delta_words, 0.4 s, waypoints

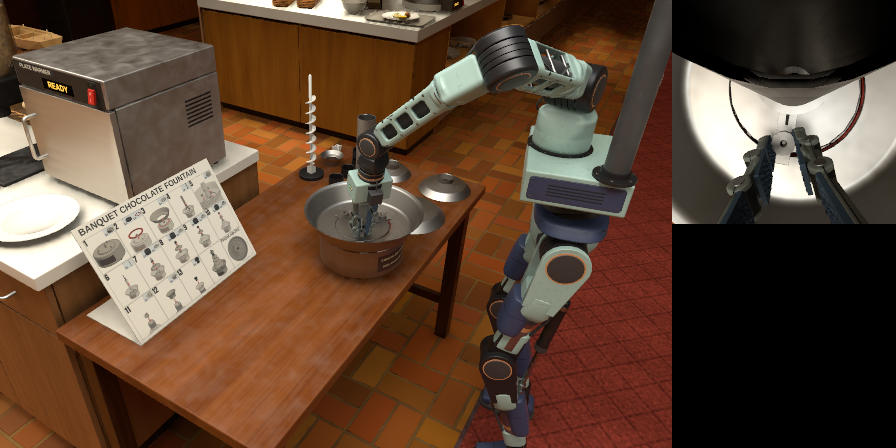R 77 783 1187, -7 98 21, 94 0 33, 23. Base. Camera 923, 1 54 84, 100 -1 0

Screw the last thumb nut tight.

R left 2 cw 17 close 6 B500500500
